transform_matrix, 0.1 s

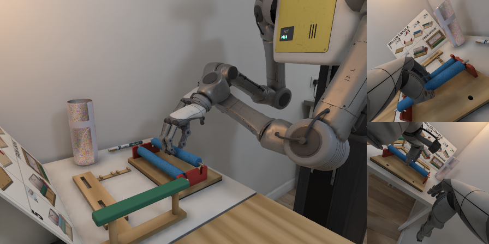R 369 -240 81, 9 3 -100, 93 34 10, 104, tips 9 -10 133, 25 112 135, 7 113 135, -11 113 131. L 490 -32 70, 18 10 -98, -92 -34 -20, 22, tips 15 -31 134, 25 -69 136, 7 -70 135, -11 -69 131. Base. Camera 635 615 351, -25 -93 -28, -97 26 1
right matrix: -0.343 0.935 0.090 0.369 0.939 0.341 0.035 -0.240 0.002 0.096 -0.995 0.081; gripper: 0.104; thumb: 0.009 -0.010 0.133; index: 0.025 0.112 0.135; middle: 0.007 0.113 0.135; ring: -0.011 0.113 0.131
left matrix: 0.357 -0.916 0.180 0.490 -0.934 -0.345 0.098 -0.032 -0.027 -0.203 -0.979 0.070; gripper: 0.022; thumb: 0.015 -0.031 0.134; index: 0.025 -0.069 0.136; middle: 0.007 -0.070 0.135; ring: -0.011 -0.069 0.131
base: 0.000 0.000 0.000

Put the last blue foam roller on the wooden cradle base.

right matrix: -0.343 0.935 0.090 0.369 0.939 0.341 0.034 -0.240 0.002 0.096 -0.995 0.081
left matrix: 0.357 -0.916 0.181 0.489 -0.934 -0.345 0.097 -0.032 -0.026 -0.203 -0.979 0.065; gripper: 0.007; thumb: 0.017 -0.059 0.124; index: 0.023 -0.053 0.130; middle: 0.006 -0.063 0.132; ring: -0.011 -0.064 0.129
